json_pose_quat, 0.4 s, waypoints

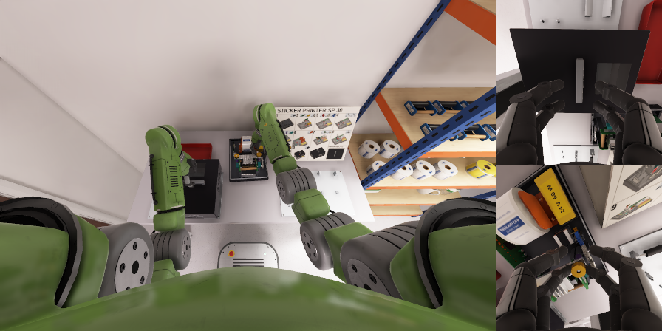R 593 -63 114, 0 0 -100, -39 -92 0, 31, tips 18 -24 146, 18 23 146, -18 16 147, -18 -19 149. L 413 254 183, 0 0 -100, 100 0 0, 46, tips 18 31 147, 18 -31 146, -18 -31 147, -18 31 146. Base. Head 0 60. Camera 100 1 826, 50 0 -87, 0 -100 0
{"right": {"position": [0.593, -0.063, 0.114], "rotation": [0.002, 0.980, -0.197, -0.001], "gripper": 0.031, "thumb": [0.018, -0.024, 0.146], "index": [0.018, 0.023, 0.146], "middle": [-0.018, 0.016, 0.147], "ring": [-0.018, -0.019, 0.149]}, "left": {"position": [0.413, 0.254, 0.183], "rotation": [0.000, 0.706, 0.708, -0.001], "gripper": 0.046, "thumb": [0.018, 0.031, 0.147], "index": [0.018, -0.031, 0.146], "middle": [-0.018, -0.031, 0.147], "ring": [-0.018, 0.031, 0.146]}, "base": [0.000, 0.000, 0.000], "head": [0.002, 1.048]}

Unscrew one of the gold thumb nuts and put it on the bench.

{"right": {"position": [0.594, -0.058, 0.114], "rotation": [0.002, 0.999, -0.043, -0.002], "gripper": 0.032, "index": [0.018, 0.024, 0.146], "middle": [-0.018, 0.005, 0.143], "ring": [-0.018, -0.010, 0.147]}, "left": {"rotation": [0.000, 0.706, 0.708, 0.000], "gripper": 0.047, "index": [0.018, -0.032, 0.146], "middle": [-0.018, -0.032, 0.146]}}
